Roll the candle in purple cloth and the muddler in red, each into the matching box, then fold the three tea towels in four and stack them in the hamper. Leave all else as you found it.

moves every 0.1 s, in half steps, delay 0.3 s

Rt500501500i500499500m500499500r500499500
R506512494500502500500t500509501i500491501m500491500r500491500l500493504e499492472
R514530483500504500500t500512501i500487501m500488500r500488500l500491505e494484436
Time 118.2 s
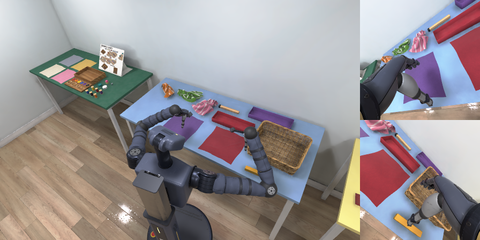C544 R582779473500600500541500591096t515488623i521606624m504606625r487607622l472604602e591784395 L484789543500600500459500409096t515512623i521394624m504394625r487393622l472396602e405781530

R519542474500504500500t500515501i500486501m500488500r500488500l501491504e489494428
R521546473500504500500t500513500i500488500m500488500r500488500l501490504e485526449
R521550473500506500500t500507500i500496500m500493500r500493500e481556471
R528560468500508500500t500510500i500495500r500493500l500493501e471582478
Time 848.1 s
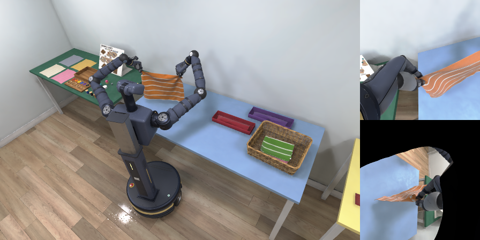C544 R480750638482591538409500458000t511539625i517551625m506545563r489543556l478542551e515747569 L395750668524597491467500406000t513460625i517449626m507455563r490457556l478458551e304737630

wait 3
R499508499508502497500 L499506499
R499516496515506495500 L497516500
R500524494521510495500 L499522499
R500526494524512495500 L499524499
R499524496523510494500 L500524500
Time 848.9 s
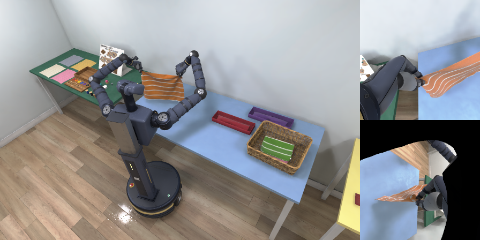C544 R479751638483590540409502458000t511539625i517551625m506545563r489543556l478542551e516748568 L395750668524597491467500406000t513460625i517449626m507455563r490457556l478458551e303737630

R499518496518508495500 L499520501
R497510497
R499504499503502500500 L499504499
hold
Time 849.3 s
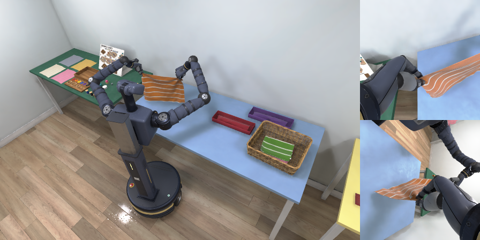C544 R480756637491583555407512466000t511540625i517551625m506545563r489543556l478542551e522753560 L395755668524597491467500406000t513460625i517449626m507455563r490457556l478458551e302740630

hold
hold
R500500500 Le497494497
Re503490494 L500500500e496490496
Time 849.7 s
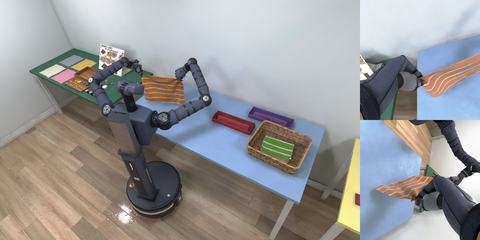C544 R479757637493581558406514469000t511540625i517551625m506545563r489543556l478542551e523755557 L395757668524597491467500406000t513460625i517449626m507455563r490457556l478458551e301740630

R500502500e504488493 Le494488497
Re505488491 Le493486502
Re505486491 Le493484502
Re507482490 L500502500e492482500
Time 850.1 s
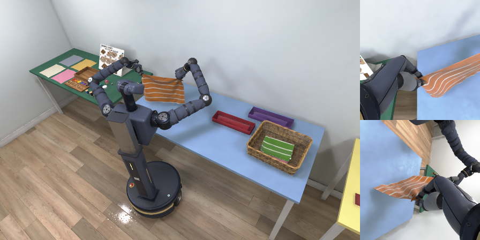C544 R480757637493581558406514469000t511540625i517551625m506545563r489543556l478542551e524754557 L395757668524597491467500406000t513460625i517449626m507455563r490457556l478458551e301739630

Re507480490 Le492480500
Re507478490 Le492476500
Re505478489 Le492476500
Re505478489 Le492478500
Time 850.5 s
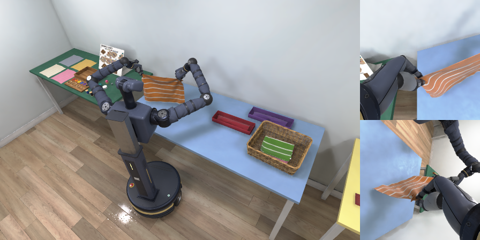C544 R479757637493581558406514469000t511540625i517551625m506545563r489543556l478542551e525751555 L395757668524597491467500406000t513460625i517449626m507455563r490457556l478458551e300736630

Re505480491 Le492478500
Re504478490 L500500500e493476502
Re504476490 Le494476500
R501498499e503480491 Le494482500
